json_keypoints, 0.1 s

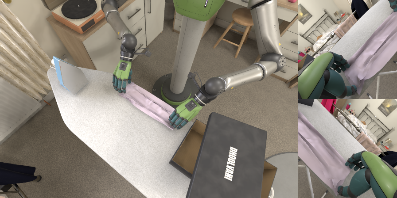R 595 -119 902, 20 5 -98, 96 20 20, 58, tips 15 10 124, 21 82 126, 4 83 125, -13 83 122, -28 86 109. L 623 189 902, 20 -9 -98, -88 42 -22, 50, tips 15 -13 125, 21 -79 125, 4 -79 125, -13 -79 122, -28 -82 109. Camera 900 217 1588, -39 -25 -89, -51 86 -2
{"right": {"points": [570.9, -124.5, 1019.2, 557.1, -126.2, 893.7, 632.2, -110.9, 909.6], "thumb": [15.0, 9.6, 124.3], "index": [21.2, 82.3, 125.6], "middle": [3.9, 83.3, 125.1], "ring": [-12.7, 83.3, 121.7], "little": [-27.6, 85.7, 109.3]}, "left": {"points": [599.0, 199.7, 1018.8, 591.6, 203.5, 894.0, 653.4, 173.7, 909.3], "thumb": [15.0, -13.4, 124.6], "index": [20.9, -78.9, 125.2], "middle": [4.2, -78.5, 125.3], "ring": [-12.5, -79.4, 121.6], "little": [-27.6, -81.8, 109.3]}}

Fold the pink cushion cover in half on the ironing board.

{"right": {"points": [570.6, -124.5, 1016.2, 556.5, -126.4, 890.6, 633.1, -110.8, 907.1], "thumb": [14.9, 7.8, 124.8], "index": [21.1, 81.8, 125.6], "middle": [3.9, 83.5, 125.1], "ring": [-12.7, 83.5, 121.7], "little": [-27.5, 85.7, 109.4]}, "left": {"points": [599.4, 199.9, 1016.9, 593.2, 203.1, 892.3, 653.6, 173.9, 907.5], "thumb": [14.9, -14.6, 124.6], "index": [20.9, -79.3, 125.2], "middle": [4.1, -79.0, 125.4], "ring": [-12.5, -79.1, 121.7], "little": [-27.7, -82.0, 109.3]}}
